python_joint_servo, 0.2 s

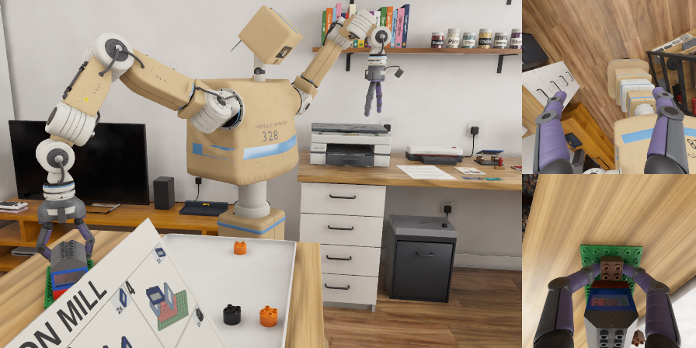R joints 40 132 -105 92 -29 31 9, -53 -690 25, 2 0 -100, 59 81 2, 26, tips 0 -18 144, 0 25 146. L joints 156 20 -120 96 -84 57 -117, 343 223 306, 0 0 -100, 0 -100 0, 126, tips 0 75 146, 0 -74 147. Torso joints 430. Base. Camera 731 -1225 437, -48 84 -24, 87 50 1
right.servo_j([0.698, 2.299, -1.831, 1.613, -0.509, 0.533, 0.162])
right.gripper.move(0.026)
right.move_thumb(0.000, -0.018, 0.144)
right.move_index(0.000, 0.025, 0.146)
left.servo_j([2.716, 0.346, -2.103, 1.679, -1.462, 0.995, -2.045])
left.gripper.move(0.126)
left.move_thumb(0.000, 0.075, 0.146)
left.move_index(0.000, -0.074, 0.147)
torso.move(0.430)
base.move(0.000, 0.000, 0.000)

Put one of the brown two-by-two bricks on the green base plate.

right.servo_j([0.696, 2.300, -1.830, 1.609, -0.509, 0.548, 0.160])
right.gripper.move(0.031)
right.move_thumb(0.000, -0.021, 0.144)
right.move_index(0.000, 0.028, 0.146)
left.servo_j([2.716, 0.345, -2.103, 1.677, -1.462, 0.996, -2.046])
